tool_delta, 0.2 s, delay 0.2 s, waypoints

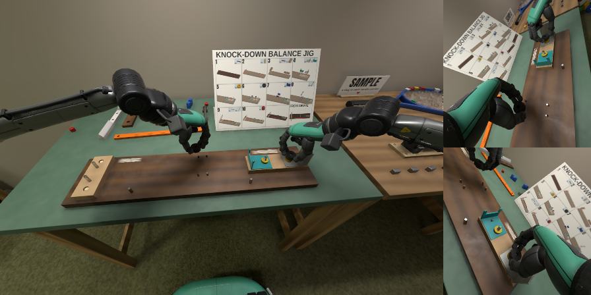R 217 362 324, 0 100 1, -59 0 81, 23, tips 15 27 124, 23 64 125, 6 66 124, -10 40 64, -21 39 58. L -70 327 321, -1 100 0, -71 -1 -71, 23, tips 16 -27 125, 24 -64 125, 7 -66 126, -10 -41 61, -21 -40 56. Base. Head -5 38. Camera 434, 1 72 70, 100 -1 0

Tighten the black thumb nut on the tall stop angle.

R499500500500500539484t501516496i499492498m500492498r500500494l501501495 L500501500501500500485t500496499i500501500m500503499r500500499l500500500 B500500500
